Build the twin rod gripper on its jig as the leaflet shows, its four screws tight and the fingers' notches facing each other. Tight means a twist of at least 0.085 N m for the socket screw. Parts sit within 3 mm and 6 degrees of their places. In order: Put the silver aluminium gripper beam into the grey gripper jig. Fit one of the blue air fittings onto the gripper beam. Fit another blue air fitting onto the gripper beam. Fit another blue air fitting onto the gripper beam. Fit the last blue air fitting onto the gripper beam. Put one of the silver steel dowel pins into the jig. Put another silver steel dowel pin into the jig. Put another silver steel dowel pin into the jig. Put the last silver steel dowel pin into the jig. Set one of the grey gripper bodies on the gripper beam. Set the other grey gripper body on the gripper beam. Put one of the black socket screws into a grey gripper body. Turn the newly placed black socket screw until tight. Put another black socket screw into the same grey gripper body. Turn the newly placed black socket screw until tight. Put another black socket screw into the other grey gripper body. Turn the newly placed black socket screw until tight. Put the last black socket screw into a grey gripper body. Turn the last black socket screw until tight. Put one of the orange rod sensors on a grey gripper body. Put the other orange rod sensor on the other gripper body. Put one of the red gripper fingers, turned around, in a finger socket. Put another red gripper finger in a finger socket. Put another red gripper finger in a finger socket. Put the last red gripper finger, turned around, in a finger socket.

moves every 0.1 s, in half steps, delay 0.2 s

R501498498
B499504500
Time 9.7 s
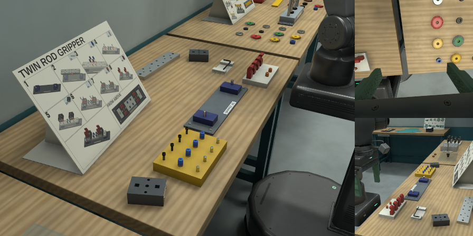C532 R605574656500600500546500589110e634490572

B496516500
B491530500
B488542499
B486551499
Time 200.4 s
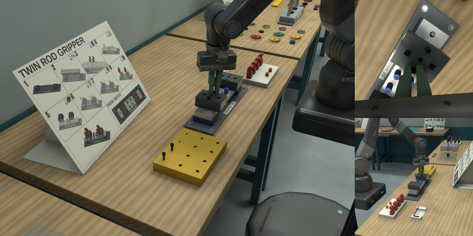C532 R533631501500600500400500504008e590499499

R502498501500610500500
R502498501500610500500
R502498501500608500500
R502498501500608500500
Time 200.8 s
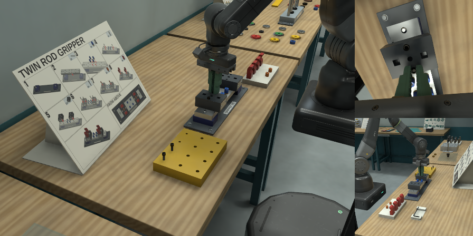C532 R533631501500600500436500577008e590499499

R502498501500608500500
R502498501500608500500
R502498501500610500500
R502498501500610500500
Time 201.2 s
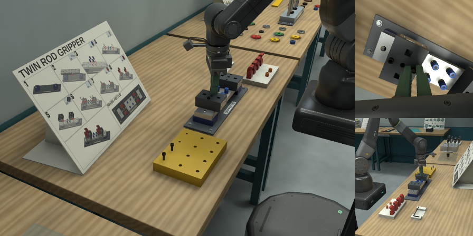C532 R533631501500600500514500599008e590499499

R502498501498610499500
R502498501499610502500
R502498501500610500500
R502498501500610500500
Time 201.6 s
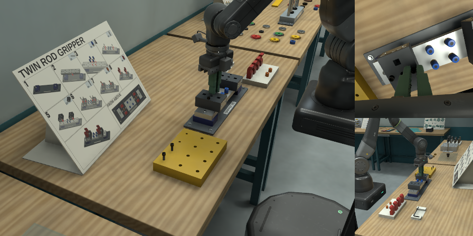C532 R533631501500600500577500564009e590499499

R502498501500602500500
R502498501499562502500
R502500501500522500500
R502500501500504500500
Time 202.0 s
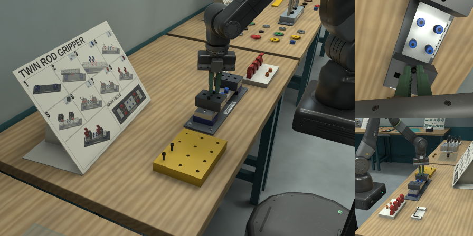C532 R533631501500600500599500483009e590499499

hold
hold
R504500501500548500500
R504500501500590500500
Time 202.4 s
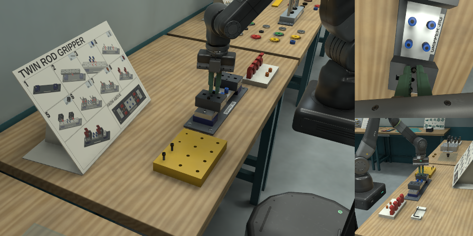C532 R533631501500600500598500479009e590499499

R504498501500564500500
R504498501500522500500
hold
hold
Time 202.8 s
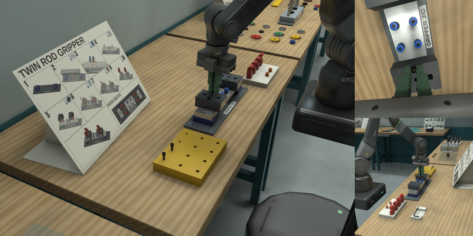C532 R533631501500600500580500440008e590499499

R502498501500548500500
R502498501500588500500
R502498501500562500500
R504498501500522500500
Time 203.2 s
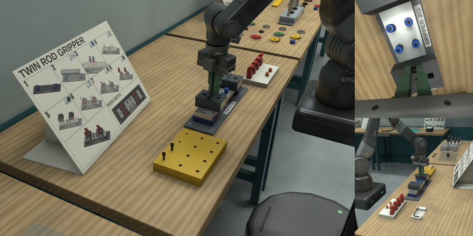C532 R533631501500600500562500422008e590499499

hold
hold
R504498501500500500514
hold
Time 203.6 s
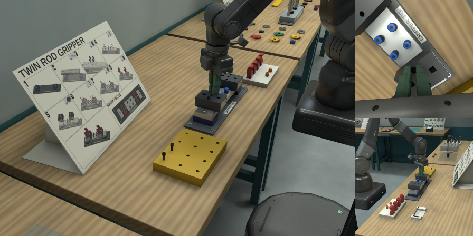C532 R533631501500600500547500412008e590499499

hold
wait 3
R500498500
R498484495500494500500
R495470490500480500500
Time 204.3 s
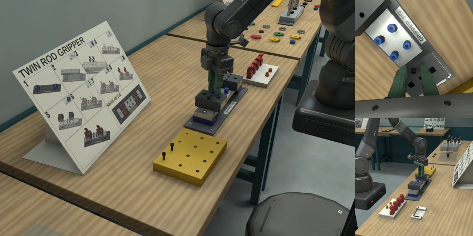C532 R533630501500600500547500412022e590499499

R485470469500450500500
R475478451500420500500
R469486438500402500500
R466492433498394499500
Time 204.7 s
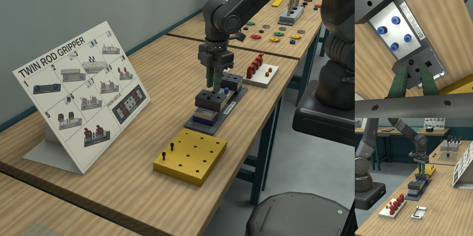C532 R530625496500600500569500428022e592499497

R464498432498392499500
R464502432499392502500
R466506433499392502500
R466506433500392500500
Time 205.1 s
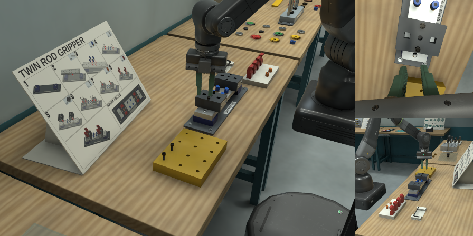C532 R522624481500600500600500501022e588502490

R464508434500390500500
R464512434498390499500
R466514433498392499500
R466516433499392502500
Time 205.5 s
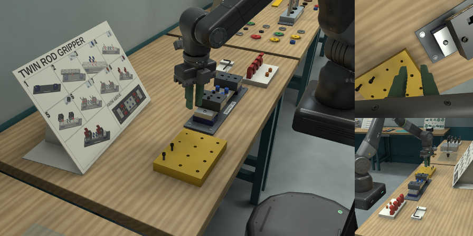C532 R513626466500600500566500575022e581508482

R464518432499390502500
R466524433500392500500
R471532443500408500500
R477536456497428501500
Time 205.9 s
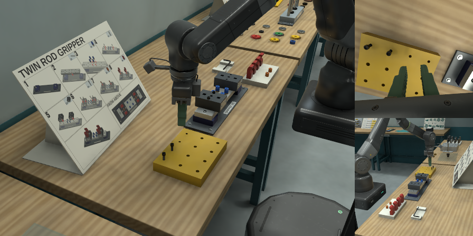C532 R505630451500600500488500599022e574517473

R489536477497458501500
R498534495500486500500
R502520501
hold
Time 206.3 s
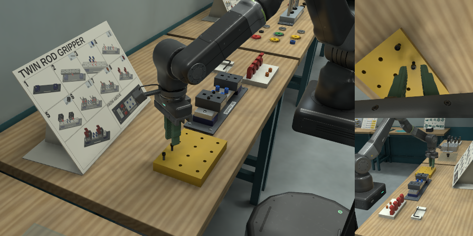C532 R501639443500600500446500584022e569524468

hold
hold
R502498501499500502478
hold
R502498501500500500500
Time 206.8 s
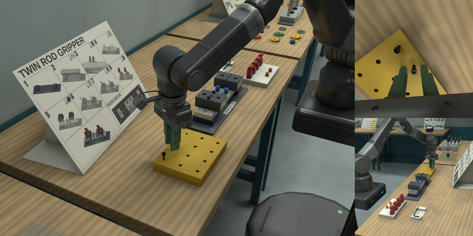C532 R501640443500600500446500584022e569524468

hold
R501496503
R501478503
R503458503500498500500
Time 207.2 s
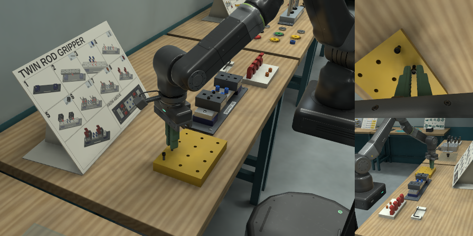C532 R501640443500600500446500584009e569524468

R509444511500492500500
R516440527500480500500
R531440557500456500500
R545444583500434500500
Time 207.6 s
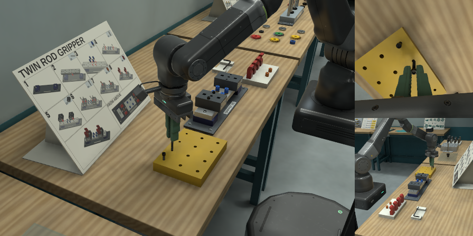C532 R502631445500600500442500581009e574518472

R554450599500422500500
R557458604500418500500
R556464606503416499500
R558468607502414501500
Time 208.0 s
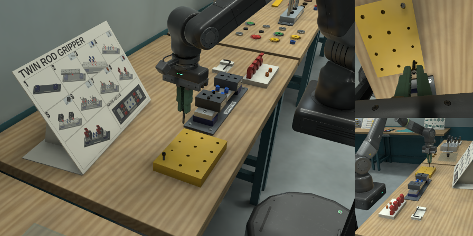C532 R511620463500600499409500542009e586505485

R558474607502414501500
R559476610502414501500
R557480609503412499500
R557484609503412499500
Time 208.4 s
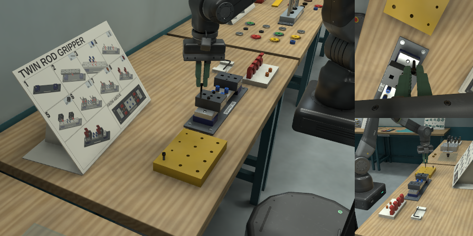C532 R524613487499600499402499478009e598496498

R559490610500412500500
R559496610500414500500
R554508601502420501500
R546520588502430501500
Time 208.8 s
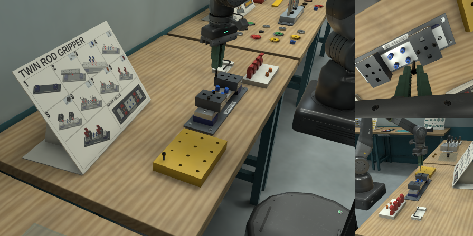C532 R535610507500600499431499427009e607492506

R529528557503454499500
R512532525503480499500
R504522508
R502508501500498500500
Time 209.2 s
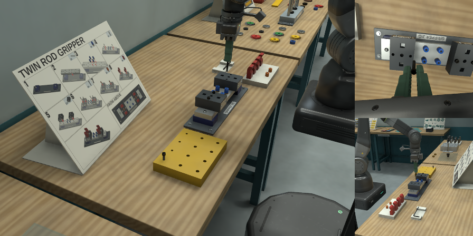C532 R546615526500600499476500403009e609492511

hold
hold
hold
hold
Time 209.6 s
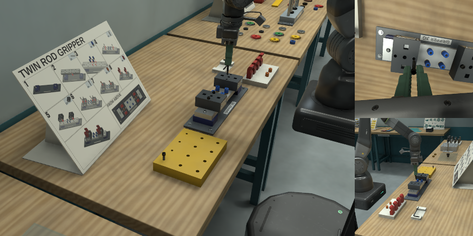C532 R546617526500600500478500402009e608492511

hold
R500500500
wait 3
R502508501
R501516503
R501516503
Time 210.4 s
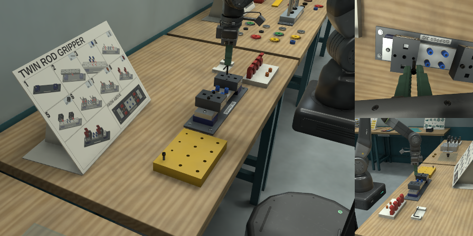C532 R546618526500600500478500402009e607492511

R502512501
R500510500
R500508500
R502504501
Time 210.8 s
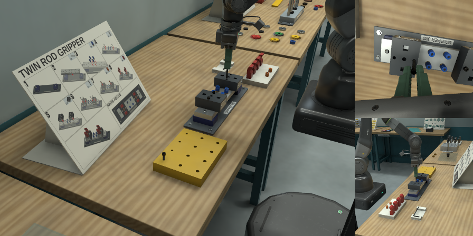C532 R545621527500600500478500403009e604493511

R502504501
R502506501
R502506501
hold
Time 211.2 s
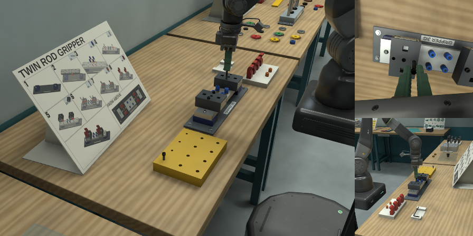C532 R545622527500600500478500403009e603493511

hold
hold
R503512499
R503524499
R502528501
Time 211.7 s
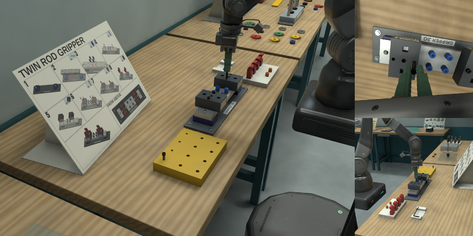C532 R546624527500600500478500403009e602494511

R502526501
R500518500
R502508501
R502504501
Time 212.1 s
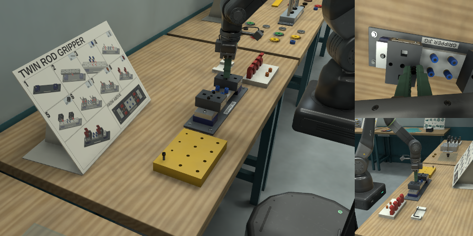C532 R546630527500600500478500403009e597496511

hold
R502504501
R502504501500508500500
R502504501500550500500
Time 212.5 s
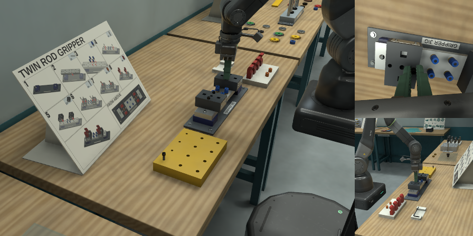C532 R546630527500600500478500402009e596496511

R502504501500594500500
R502504501500614500500
R502504501500618500500
R502504501500618500500
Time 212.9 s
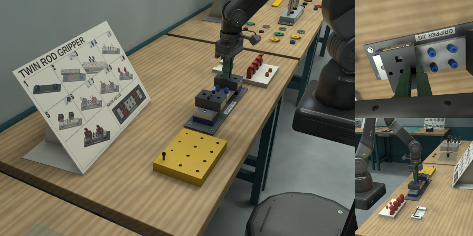C532 R546630527500600500427500432009e596496511

R502504501500616500500
R502504501500616500500
R502504501500618500500
R502504501500618500500
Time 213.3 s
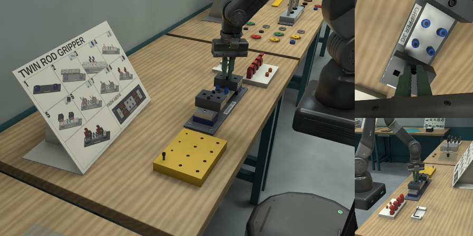C532 R546630527500600500401500514009e596496511

R502504501498618499500
R502504501498618499500
R502504501500618500500
R502504501500618500500
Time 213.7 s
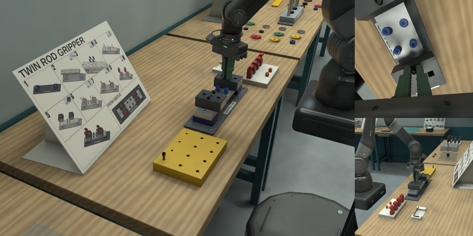C532 R546630527500600500449500586009e597496511

R502504501498616499500
R502504501498616499500
R502504501500618500500
R502504501501618498500
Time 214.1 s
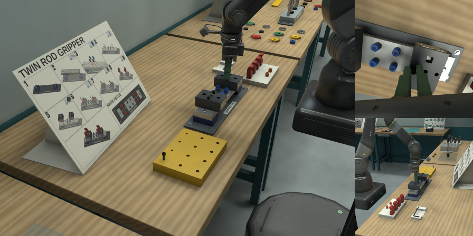C532 R546630527499600500535500594009e597496511

R502504501498618499500
R502502501498618499500
R502502501500618500500
R500502500500618500500
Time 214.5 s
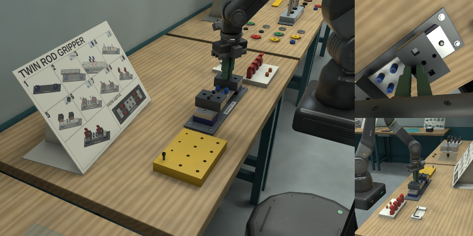C532 R546630527500600500595500532009e596496511

R500502500500618500500
R500502500500618500500
R500502500500616500500
R500502500500616500500
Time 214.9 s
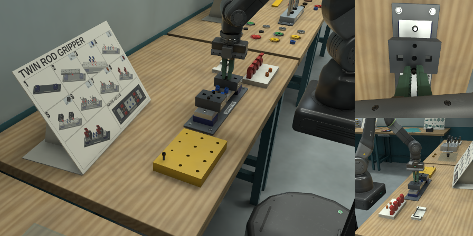C532 R546630527500600500584500445009e596496511

R500502500500610500500
R500502500500568500500
R500502500500524500500
hold
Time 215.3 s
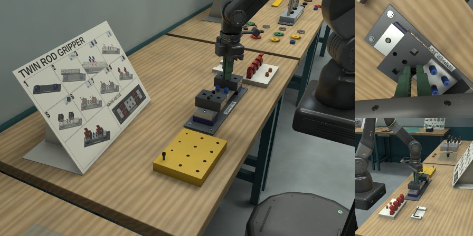C532 R546630527500600500527500404009e596496511

hold
R500502500500500500510
R500502500500500500507
hold
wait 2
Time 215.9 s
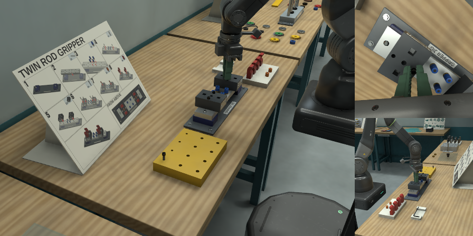C532 R546630527500600500525500403009e596496511

hold
R502498501500492500500
R502498501500452500500
R502498501499406502500
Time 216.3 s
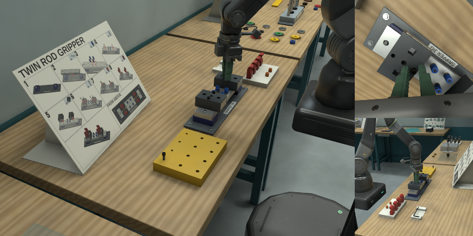C532 R545631526500600500525500403016e596496511

R502500501499388502500
R504500501500384500500
R502498501500384500500
R502498501500384500500
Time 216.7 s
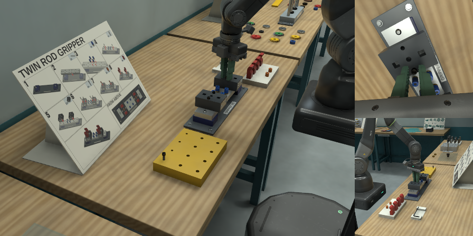C532 R545631527500600500581500442016e596496511

R502498501500384500500
R503500499500384500500
R502498501500384500500
R502498501500384500500
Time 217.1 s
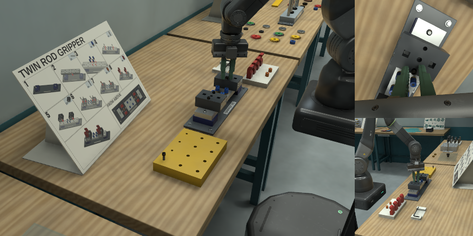C532 R546630527500600500596500527016e596496511

R500498500500384500500
R500500500500384500500
R502500501500382500500
R502498501500384500500
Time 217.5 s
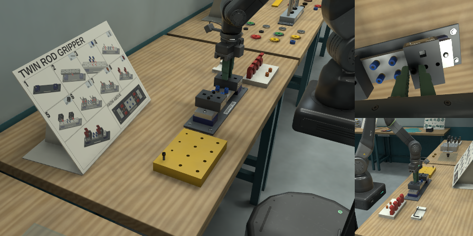C532 R546630527500600500549500587016e596496511

R502498501499384502500
R502498501499384502500
R502498501502384501500
R502498501502384501500
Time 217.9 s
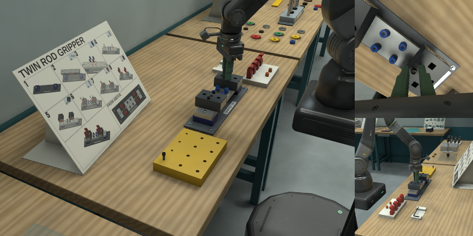C532 R546630527500600499453501588016e596496511

R502500501500384500500
R502500501500384500500
R500498500500384500500
R501498498500384500500
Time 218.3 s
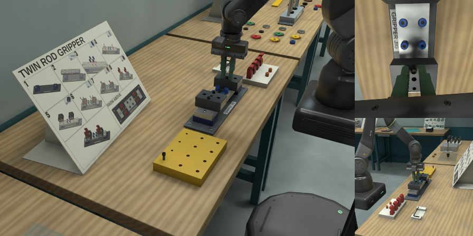C532 R546630527500600500402500518016e596496511

R502498501499384502500
R502498501499384502500
R502498501500384500500
R502500501500392500500
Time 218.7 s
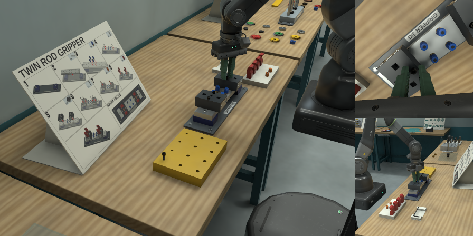C532 R546630527500600500424500435016e597496511

R502500501500432500500
hold
hold
hold
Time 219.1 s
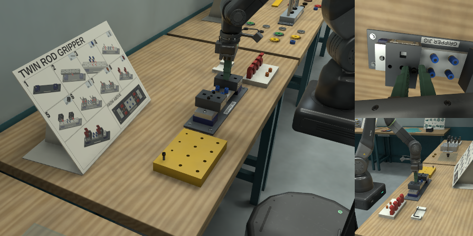C532 R546630527500600500478500403016e597496511

R502498501499500502485
hold
R502500501500500500500
hold
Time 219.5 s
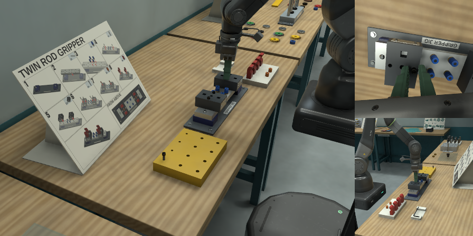C532 R546630527500600500478500403016e597496511

hold
hold
R502500501500526500500
R502500501500574500500
R502500501500606500500
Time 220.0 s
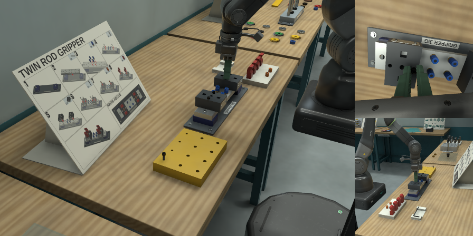C532 R546630527500600500478500403009e597496511

R502500501500616500500
R502500501501616498500
R502500501500616500500
R502500501500616500500
